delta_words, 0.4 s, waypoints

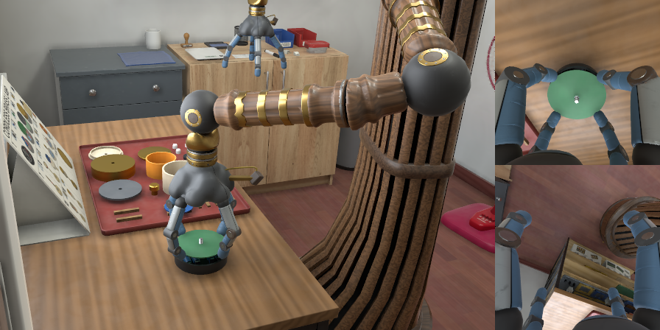R 48 521 2017, 0 100 0, 9 0 -100, 195, tips 0 -110 179, 109 0 179, 0 109 179, -109 0 179. L -70 631 981, 0 100 0, 77 0 -64, 101, tips 0 58 178, 60 0 179, 0 -62 179, -60 0 179. Base. Camera 681, 2 42 91, 100 -4 0

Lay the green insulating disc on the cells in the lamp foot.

R right 0 tipaway 0t500500500i500500500m500500500r500500500 L down 5 close 15t500497499i496500500m500504500r504500500 B500500500
